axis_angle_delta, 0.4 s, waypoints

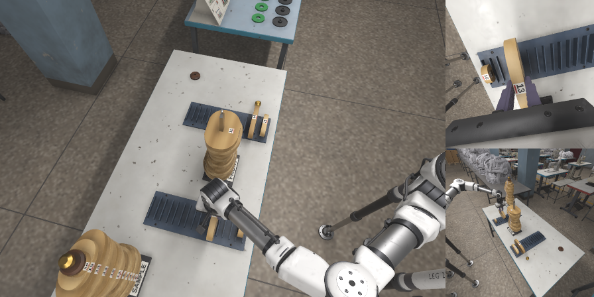R 776 120 151, 2 0 -100, 100 1 2, 21. Base. Camera 697 348 1057, 11 -47 -88, -97 -25 1

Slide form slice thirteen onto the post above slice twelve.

position: -0.5 -1.2 10.0; rotation: 0.08 -0.98 0.20 24.7; gripper: 0.0
